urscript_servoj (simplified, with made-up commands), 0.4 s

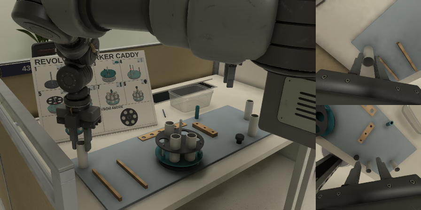R joints 106 40 -115 121 -72 4 125, 450 -270 955, -1 0 -100, 70 -71 -1, 40. L joints 91 17 -124 70 -58 12 86, 609 220 831, 0 0 -100, -87 -50 0, 29. Torso joints 752. Base. Camera -41 581 1268, 64 -66 -39, -71 -70 3
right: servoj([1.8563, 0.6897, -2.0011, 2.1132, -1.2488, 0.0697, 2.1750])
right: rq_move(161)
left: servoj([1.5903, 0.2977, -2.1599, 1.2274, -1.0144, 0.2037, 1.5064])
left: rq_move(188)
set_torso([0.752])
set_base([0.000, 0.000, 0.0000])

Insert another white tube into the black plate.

right: servoj([1.8565, 0.6904, -2.0010, 2.1147, -1.2488, 0.0691, 2.1758])
left: servoj([1.6205, 0.3068, -2.1437, 1.2635, -1.0409, 0.2054, 1.5227])
left: rq_move(206)
set_base([0.000, 0.000, -0.0003])
